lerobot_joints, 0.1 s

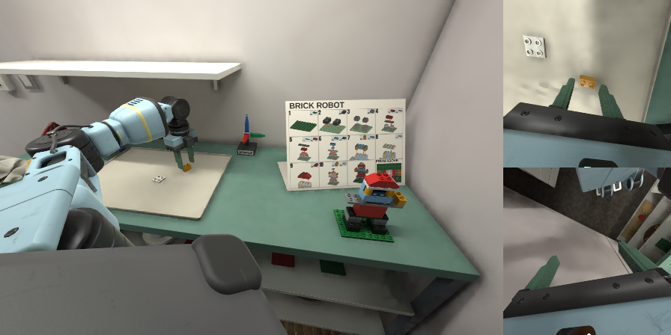R joints 33 119 48 123 -36 108 -125, 270 -310 326, 0 0 -100, 0 100 0, 110. L joints 132 106 -94 78 86 -96 -87, 269 749 41, -1 0 -100, 86 51 -1, 46. Torso joints 346. Base. Head 60 33. Camera 178 77 427, 41 73 -55, 87 -49 0
{"right_j1.pos": 32.6, "right_j2.pos": 118.9, "right_j3.pos": 48.4, "right_j4.pos": 122.8, "right_j5.pos": -36.4, "right_j6.pos": 107.6, "right_j7.pos": -125.4, "right_grip.pos": 100, "left_j1.pos": 131.9, "left_j2.pos": 105.9, "left_j3.pos": -94.5, "left_j4.pos": 78.3, "left_j5.pos": 85.6, "left_j6.pos": -95.7, "left_j7.pos": -87.0, "left_grip.pos": 41, "t1.pos": 346.2, "forward.pos": 0.0, "left.pos": 0.0, "turn_left.pos": 0.0, "pan.pos": 60.5, "tilt.pos": 33.1}

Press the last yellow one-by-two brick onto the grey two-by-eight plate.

{"right_j1.pos": 32.5, "right_j2.pos": 118.9, "right_j3.pos": 48.4, "right_j4.pos": 122.8, "right_j5.pos": -36.4, "right_j6.pos": 107.5, "right_j7.pos": -125.4, "right_grip.pos": 100, "left_j1.pos": 131.0, "left_j2.pos": 106.2, "left_j3.pos": -96.7, "left_j4.pos": 78.7, "left_j5.pos": 86.5, "left_j6.pos": -92.7, "left_j7.pos": -86.7, "left_grip.pos": 41, "t1.pos": 346.2, "forward.pos": 0.0, "left.pos": 0.1, "turn_left.pos": 0.0, "pan.pos": 60.4, "tilt.pos": 33.1}
